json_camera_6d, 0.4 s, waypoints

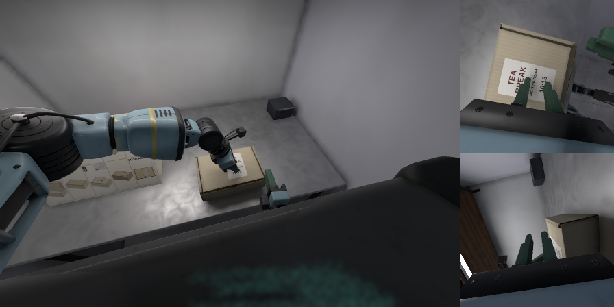R 131 76 533, -8 -72 69, 3 69 72, 18. L 18 47 588, 39 48 78, 25 77 -59, 28. Base. Head -14 52. Camera 601, 0 -62 -79
{"right": {"position": [0.131, 0.076, 0.533], "rotation": [0.997, -0.074, 0.036, 0.025, 0.692, 0.721], "gripper": 0.018}, "left": {"position": [0.018, 0.047, 0.588], "rotation": [0.887, -0.426, -0.180, 0.247, 0.765, -0.594], "gripper": 0.028}, "base": [0.000, 0.000, 0.000], "head": [-0.243, 0.907]}

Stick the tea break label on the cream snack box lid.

{"right": {"position": [0.161, 0.064, 0.532], "rotation": [0.997, -0.071, 0.032, 0.026, 0.692, 0.722], "gripper": 0.018}, "left": {"position": [0.018, 0.058, 0.598], "rotation": [0.886, -0.426, -0.181, 0.245, 0.763, -0.598], "gripper": 0.028}, "base": [0.000, 0.000, 0.000], "head": [-0.242, 0.907]}
